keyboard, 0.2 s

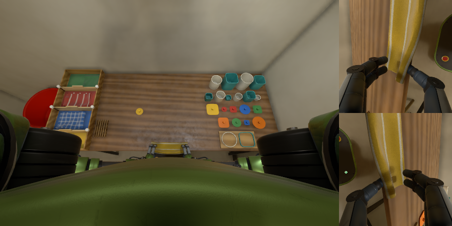R 95 935 101, -17 69 71, 0 -72 70, 31, tips 0 -25 145, 12 23 147, -12 24 147. L -100 934 102, 18 69 71, 0 72 -70, 32, tips 0 25 146, 12 -24 147, -12 -24 147. Base. Head 0 69. Camera 963, 0 93 36, 100 0 0

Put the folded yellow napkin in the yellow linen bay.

R> f1 s1 x9 thumb 0 3 0 index 0 -5 0 middle 0 -3 0 L> f2 s1 x9 thumb 0 -3 0 index 0 3 0 middle 0 3 0
